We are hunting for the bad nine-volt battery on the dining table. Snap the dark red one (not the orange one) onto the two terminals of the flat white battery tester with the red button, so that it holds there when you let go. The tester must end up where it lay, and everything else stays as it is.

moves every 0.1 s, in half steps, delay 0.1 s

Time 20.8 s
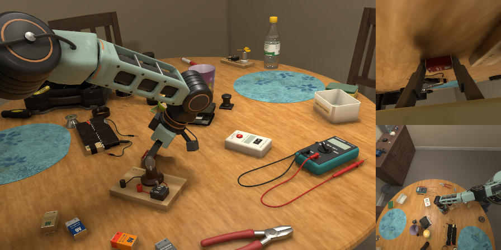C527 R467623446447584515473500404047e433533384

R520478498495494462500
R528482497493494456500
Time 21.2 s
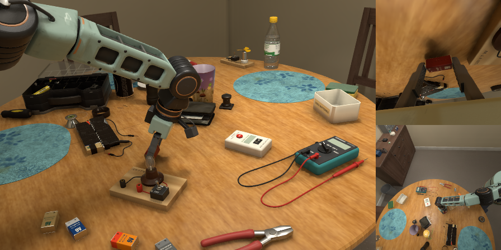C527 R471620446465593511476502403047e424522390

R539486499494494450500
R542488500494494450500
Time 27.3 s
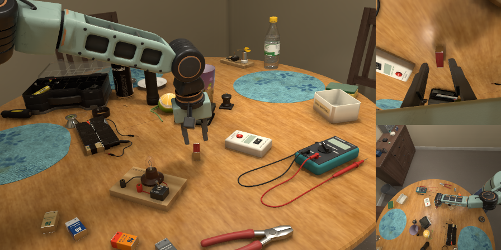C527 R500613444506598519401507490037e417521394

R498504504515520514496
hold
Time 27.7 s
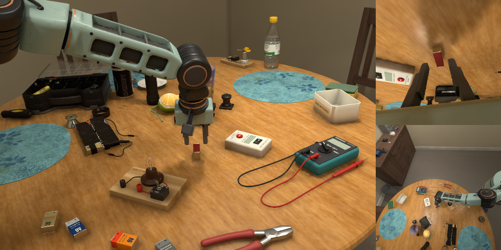C527 R500614445501597526400500501035e420520392

hold
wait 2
R498520504498498501489
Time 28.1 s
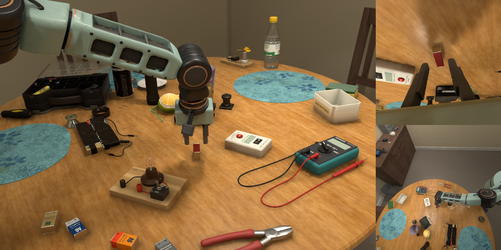C527 R500614445501596526400500502035e420520392

R497540507
R497556510
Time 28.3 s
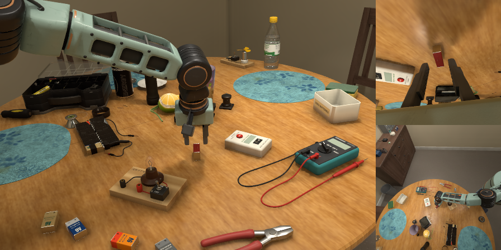C527 R500615445500597526400500501035e420521392

R498556511
R498544511
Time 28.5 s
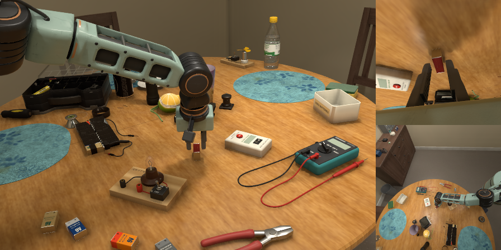C527 R500620446500597525400500501024e422524392

R500534507
R501520504
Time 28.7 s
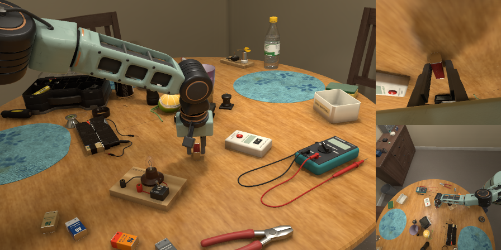C527 R500624447500597525400500501024e423528391

R500512503
hold
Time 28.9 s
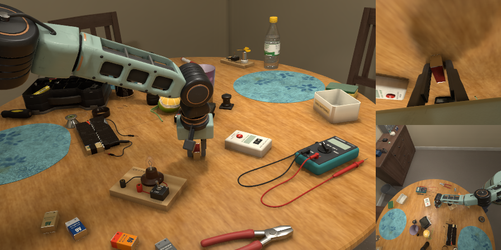C527 R500625447500597525400500501024e424530390

hold
hold
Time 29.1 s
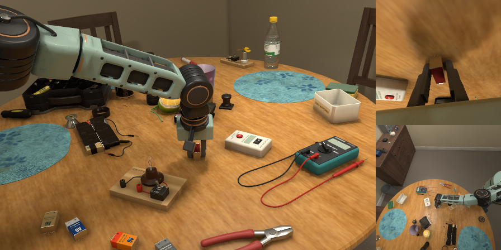C527 R500626448500597525400500501024e424531390

R500498500500500500475
hold
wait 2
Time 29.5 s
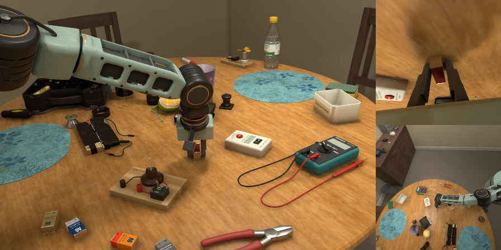C527 R500626448500597525400500501023e424531390

hold
hold
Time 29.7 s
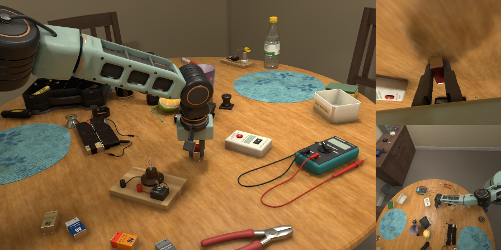C527 R500626448500597525400500501016e424531390

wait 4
R499498498
R499496498
hold
hold
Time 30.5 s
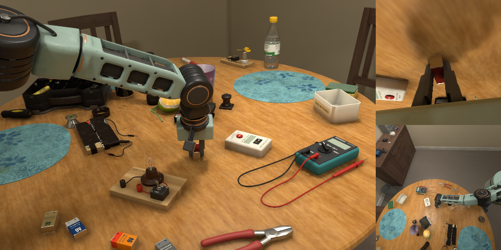C527 R500626447500597525400500501016e424530390

hold
R502482499499496496500
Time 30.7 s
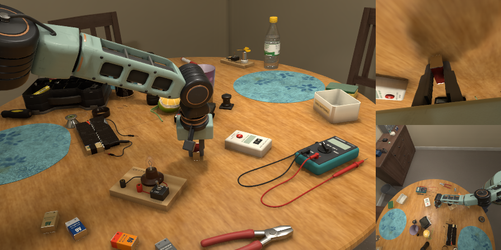C527 R500626447500597525400500501016e424530390

R506466498497490490500
R509454499493482480500
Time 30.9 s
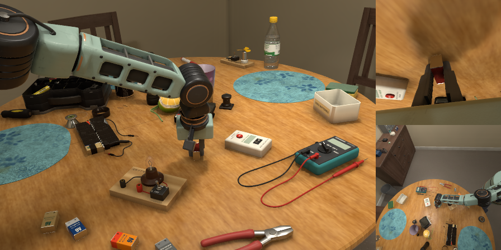C527 R500625447500597525400500500016e424530390

R513454498490474473500
R519458499490468468500
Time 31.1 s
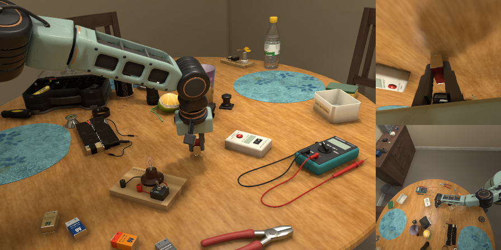C527 R501621447505597524400506495016e421527392

R523460498490466465500
R525462497489464464500
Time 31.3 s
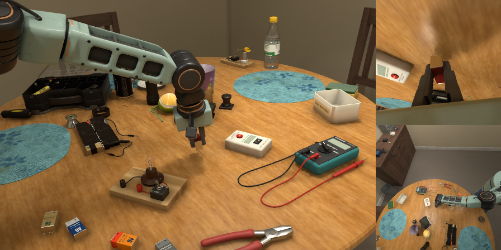C527 R502618447511597522402515485016e418525393

R528464497489466464500
R527466500487466465500
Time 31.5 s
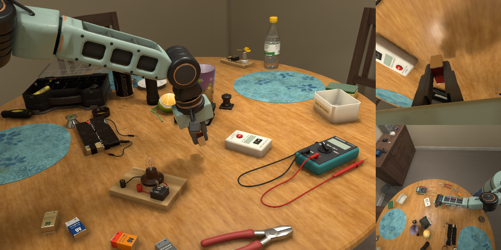C527 R504616447517596521405521477016e415523395

R532470500487466465500
R533472501487466465500
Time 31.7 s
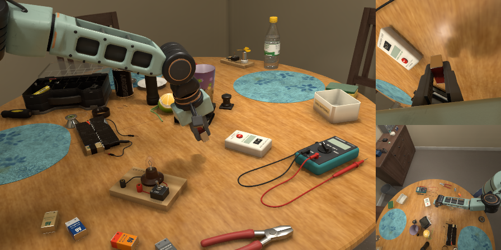C527 R506612447526595519412532465016e412522396

R536472502489464464500
R535474504490464465500
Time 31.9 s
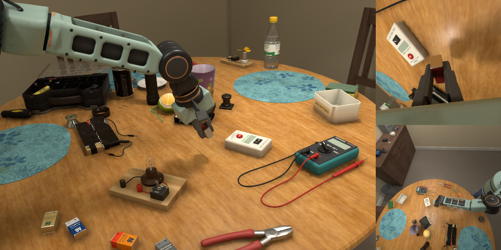C527 R509610447532593518417537458016e410522397

R537476503490466465500
R538478502490466465500
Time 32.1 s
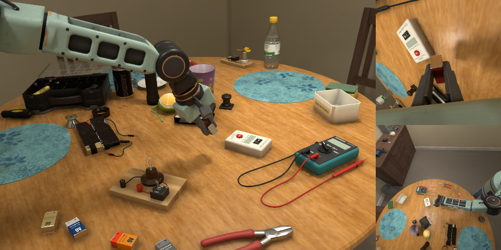C527 R511608447539590519426543448016e408522398

R538480505489466464500
R538482505489466464500
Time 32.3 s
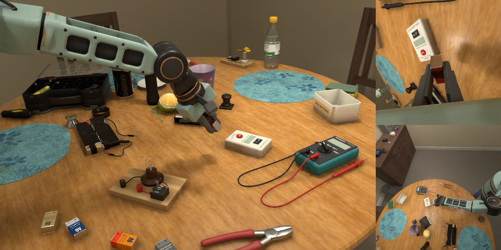C527 R515607448545587521436548440016e407521398

R538484505489466464500
R540486504489466464500
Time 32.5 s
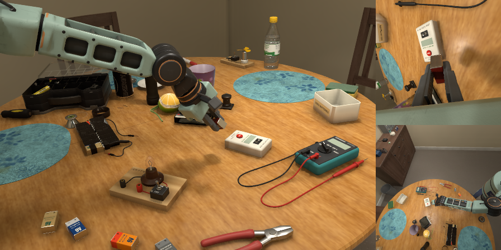C527 R518605448552582523447552433016e406522399

R541486505490466465500
R541486505490466465500
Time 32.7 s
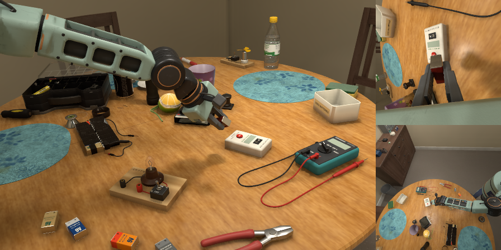C527 R522604449559576526463555425016e406521399

R539488507490464465500
R537490508489464464500e515510497
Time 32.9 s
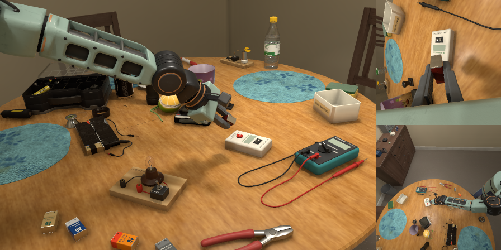C527 R525603449563571530475555420016e407521398

R540492504487466465500
R538496505487466465500
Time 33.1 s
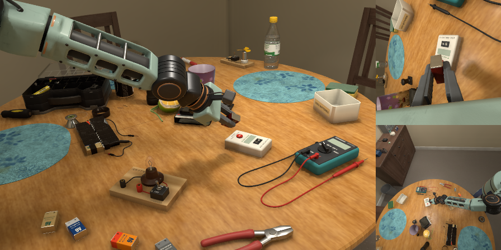C527 R528602450566566535489555417016e409519397

R537492511489464464500
R535494512489464464500
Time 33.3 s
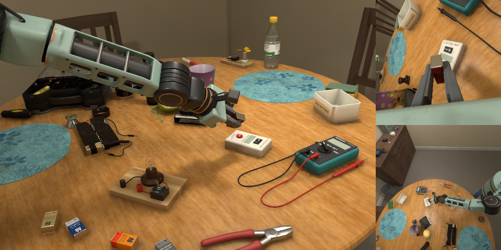C527 R531602450569561538502552414016e409524397

R534494513491464463500
R531496512491464463500
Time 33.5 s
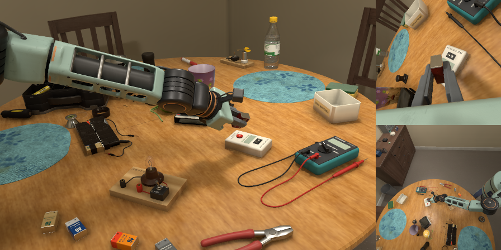C527 R534602451571556543515548414016e408533397

R528498512491464463500
R527500510489462464500e518594467
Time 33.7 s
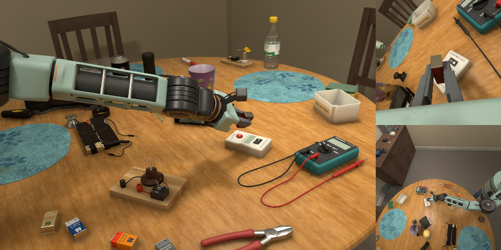C527 R537601452572550549529543414016e407542396

R525502511490462465500e530570466
R523504508490464465500e537550469
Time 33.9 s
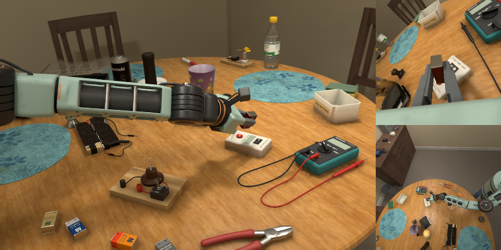C527 R539602453571545555542536417016e408550393

R522506507490464465500e540536469
R519506506490466465500e541526471
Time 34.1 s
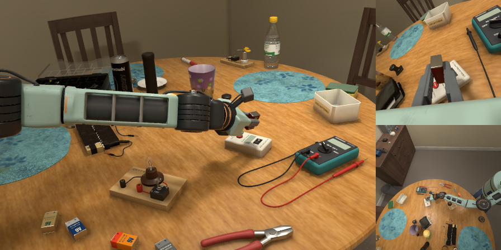C527 R541602453569540561553530421016e411555391

R517506507489464464500e547518469
R516506506491466463500e550512470
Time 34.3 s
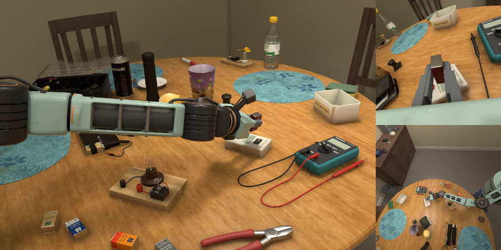C527 R543603454566535566563521425016e414557388

R512508506490466465500e555506471
R511510505492470471500e550504470
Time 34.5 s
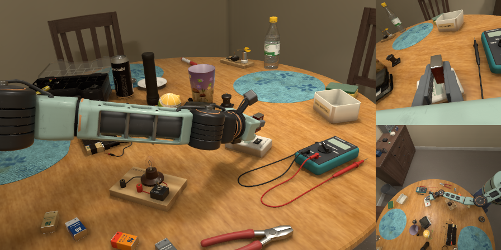C527 R544603455563531572572512432016e418558386

R508508504494476477500e542502473
hold
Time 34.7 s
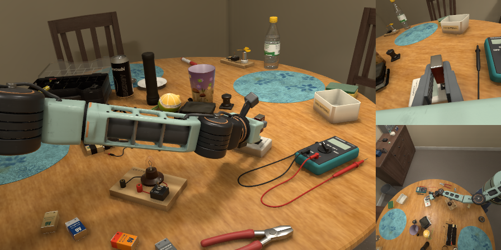C527 R545604455560528575577506436016e422559383

hold
R500500500
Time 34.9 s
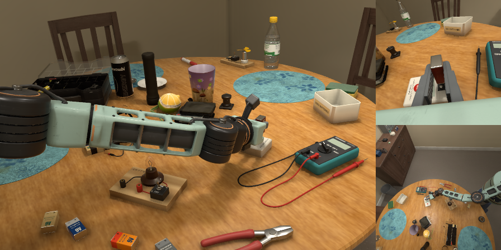C527 R545605455557526578581501441016e425559381

R500500500499500498500
hold
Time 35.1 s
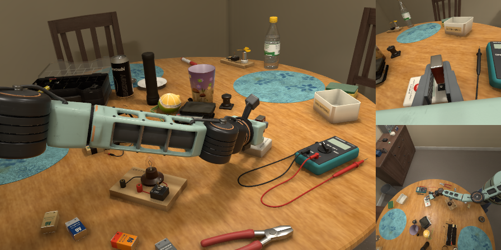C527 R545605455557526578581500441016e426559381

hold
hold
R497504500
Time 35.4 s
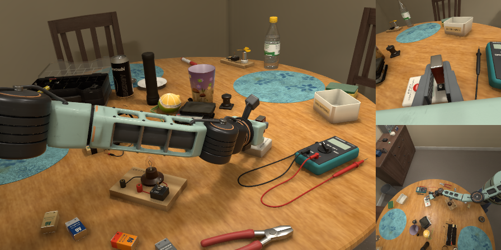C527 R545605455557526578581500441016e426559381

R494510502e500496503
R494516502e503494500
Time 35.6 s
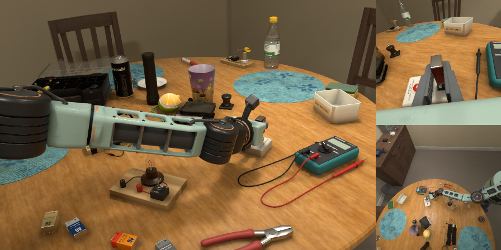C527 R545605455557526578581500441016e426559381

R494518502e504492499
R497518500e508494497
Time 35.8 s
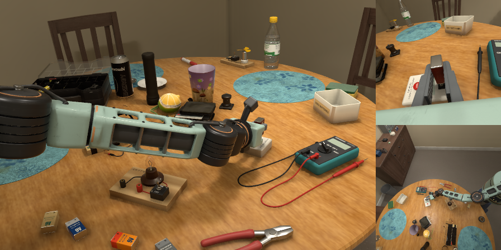C527 R545607456557526578581500441016e426559381

R499516498e509494496
R500512500e509494496
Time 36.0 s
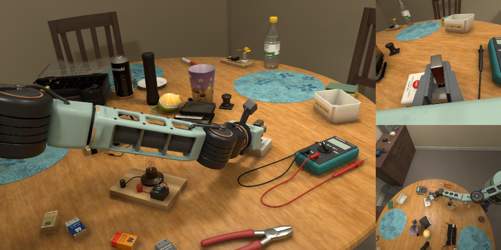C527 R544608456557526578581500441016e426558381

R500512500e509494496
R500512500e509494496
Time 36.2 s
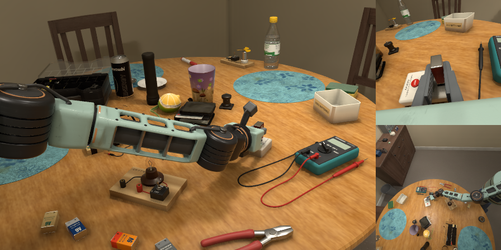C527 R544610456557526578581500441016e427558381

R500512500e509494496
R500514500501500502500e510494493
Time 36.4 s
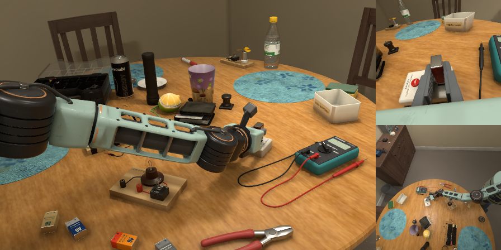C527 R544610456557525578581500441016e428557380

R500514500e508496494
Re505500494
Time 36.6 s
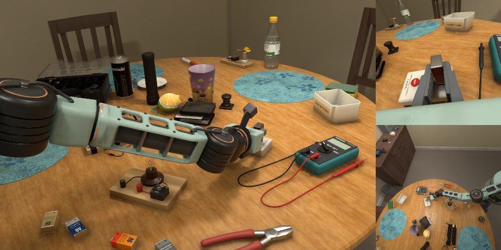C527 R544610456557525578581500441016e429557380

hold
R500508500
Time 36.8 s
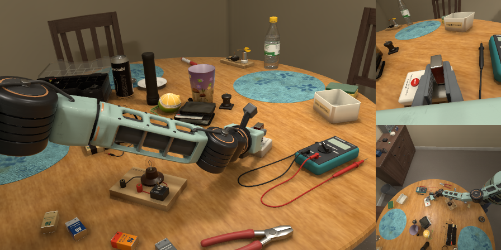C527 R544610456557525578581500441016e429556380

R500502500
R500498500
R500492500
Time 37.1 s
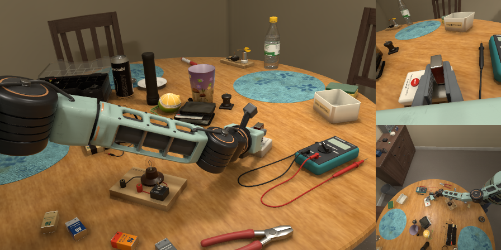C527 R544610456557525578581500441016e429556380

hold
hold
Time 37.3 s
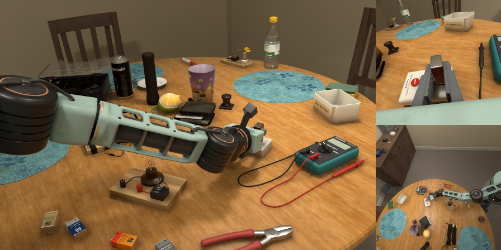C527 R544610456557525578581500441016e429556381

hold
hold
